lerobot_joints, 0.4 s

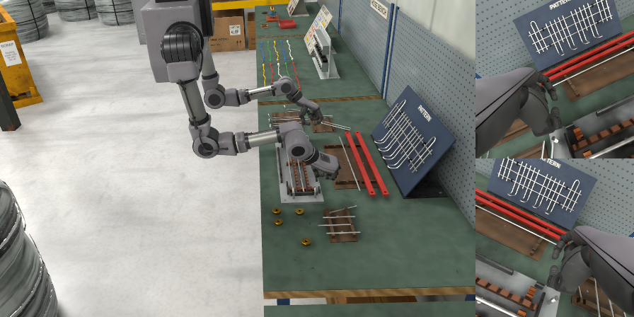R joints 2 -3 98 11 -60 1, 508 -203 88, 6 25 -97, 100 0 6, 5, tips 15 32 108, 22 60 110, 5 44 74, -11 40 66, -27 38 59. L joints 2 -3 98 12 -60 2, 507 204 88, 6 -26 -96, -100 0 -6, 4, tips 15 -33 108, 22 -60 110, 5 -43 74, -11 -40 66, -27 -38 60. Torso joints 637. Base. Camera 278 -1455 955, -6 85 -52, 100 3 -7
{"right_j1.pos": 1.9, "right_j2.pos": -2.9, "right_j3.pos": 98.1, "right_j4.pos": 11.0, "right_j5.pos": -59.5, "right_j6.pos": 1.3, "right_grip.pos": 5, "right_thumb_x.pos": 15.5, "right_thumb_y.pos": 32.4, "right_thumb_z.pos": 108.3, "right_index_x.pos": 22.1, "right_index_y.pos": 60.4, "right_index_z.pos": 109.6, "right_middle_x.pos": 5.0, "right_middle_y.pos": 43.6, "right_middle_z.pos": 74.2, "right_ring_x.pos": -11.3, "right_ring_y.pos": 40.1, "right_ring_z.pos": 65.5, "right_little_x.pos": -27.1, "right_little_y.pos": 37.7, "right_little_z.pos": 59.1, "left_j1.pos": 1.7, "left_j2.pos": -2.6, "left_j3.pos": 98.4, "left_j4.pos": 11.6, "left_j5.pos": -59.7, "left_j6.pos": 1.7, "left_grip.pos": 4, "left_thumb_x.pos": 15.2, "left_thumb_y.pos": -32.5, "left_thumb_z.pos": 108.0, "left_index_x.pos": 22.1, "left_index_y.pos": -60.4, "left_index_z.pos": 109.7, "left_middle_x.pos": 5.0, "left_middle_y.pos": -43.2, "left_middle_z.pos": 73.7, "left_ring_x.pos": -11.3, "left_ring_y.pos": -40.0, "left_ring_z.pos": 66.1, "left_little_x.pos": -27.1, "left_little_y.pos": -37.8, "left_little_z.pos": 59.6, "t1.pos": 637.3, "forward.pos": 0.0, "left.pos": 0.0, "turn_left.pos": 0.0}

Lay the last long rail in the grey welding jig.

{"right_j1.pos": 11.2, "right_j2.pos": 0.7, "right_j3.pos": 82.3, "right_j4.pos": 18.9, "right_j5.pos": -41.3, "right_j6.pos": -5.3, "right_grip.pos": 5, "right_thumb_x.pos": 15.6, "right_thumb_y.pos": 32.7, "right_thumb_z.pos": 108.4, "right_index_x.pos": 21.9, "right_index_y.pos": 59.8, "right_index_z.pos": 109.5, "right_middle_x.pos": 5.0, "right_middle_y.pos": 43.6, "right_middle_z.pos": 74.2, "right_ring_x.pos": -11.6, "right_ring_y.pos": 40.4, "right_ring_z.pos": 65.0, "right_little_x.pos": -27.2, "right_little_y.pos": 37.9, "right_little_z.pos": 59.0, "left_j1.pos": 10.9, "left_j2.pos": 0.7, "left_j3.pos": 82.6, "left_j4.pos": 18.7, "left_j5.pos": -41.2, "left_j6.pos": -4.4, "left_grip.pos": 4, "left_thumb_x.pos": 15.3, "left_thumb_y.pos": -32.5, "left_thumb_z.pos": 108.0, "left_index_x.pos": 21.4, "left_index_y.pos": -59.7, "left_index_z.pos": 109.7, "left_middle_x.pos": 5.0, "left_middle_y.pos": -43.2, "left_middle_z.pos": 73.2, "left_ring_x.pos": -11.3, "left_ring_y.pos": -40.0, "left_ring_z.pos": 65.5, "left_little_x.pos": -27.1, "left_little_y.pos": -37.8, "left_little_z.pos": 59.0, "t1.pos": 637.4, "forward.pos": -0.2, "left.pos": 0.0, "turn_left.pos": 0.0}
